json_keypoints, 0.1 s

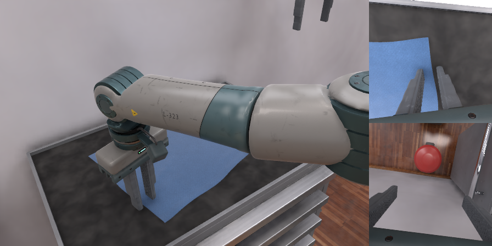R 692 62 1158, 0 0 -100, 0 100 0, 128. L 487 810 983, 7 -4 -100, -24 97 -5, 25. Camera 59 961 1468, 71 -43 -56, -55 -83 -5
{"right": {"points": [691.8, 61.7, 1277.5, 691.5, -12.5, 1157.7, 691.5, 135.5, 1157.4]}, "left": {"points": [479.2, 814.2, 1102.9, 481.9, 831.8, 982.1, 492.6, 788.0, 984.4]}}

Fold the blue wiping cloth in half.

{"right": {"points": [691.6, 61.8, 1277.6, 691.4, -12.5, 1157.7, 691.4, 135.5, 1157.4]}, "left": {"points": [479.5, 814.9, 1095.2, 482.3, 832.6, 974.4, 493.0, 788.7, 976.7]}}
